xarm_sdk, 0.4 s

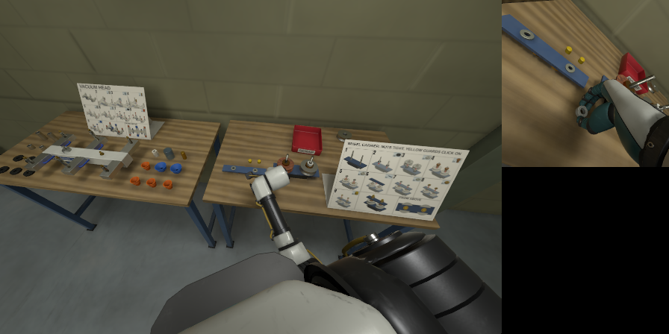R 453 -286 16, -1 0 -100, 88 -48 -1, 18, tips 14 29 124, 23 63 125, 6 61 125, -10 43 56, -22 42 51. Base. Head -22 50. Camera 63 -32 692, 60 -24 -77, -37 -93 0
arm.set_servo_cartesian([452.6, -286.3, 16.5, -179.6, 0.1, 61.5])
arm.set_gripper_position(158)
arm.move_thumb(14.3, 29.1, 124.3)
arm.move_index(23.3, 62.8, 125.1)
arm.move_middle(5.9, 61.1, 125.0)
arm.move_ring(-10.3, 42.9, 56.0)
arm.move_little(-21.8, 41.9, 50.7)
base.move(0.0, 0.0, 0.0)
head.move(-22.0, 50.0)

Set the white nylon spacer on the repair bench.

arm.set_servo_cartesian([452.7, -285.9, 14.4, -179.6, 0.1, 61.5])
arm.set_gripper_position(29)
arm.move_thumb(14.4, 38.4, 122.1)
arm.move_index(22.6, 58.4, 123.9)
arm.move_middle(5.8, 56.7, 123.1)
arm.move_ring(-10.6, 42.4, 55.8)
arm.move_little(-21.0, 41.1, 51.2)
base.move(0.1, -0.2, 0.0)
